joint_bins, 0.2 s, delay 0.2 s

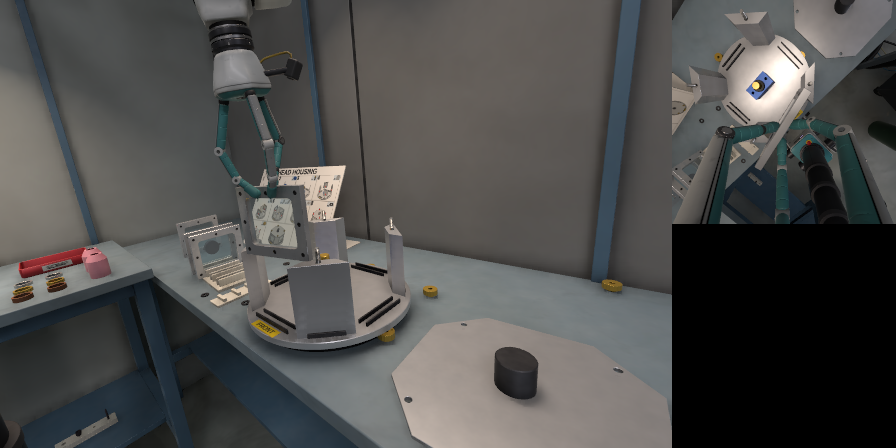R joints 98 57 -91 115 -88 91 44, 443 -193 269, 8 0 -100, -97 -24 -8, 19, tips 0 -14 201, 15 6 199, -16 5 199. Torso joints 422. Base. Camera 171 -633 328, 67 70 -25, 70 -71 -10

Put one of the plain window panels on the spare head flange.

122 129 125 132 120 123 146 6 128 128 128 128 128 128 128 128 128 128 128 128 128
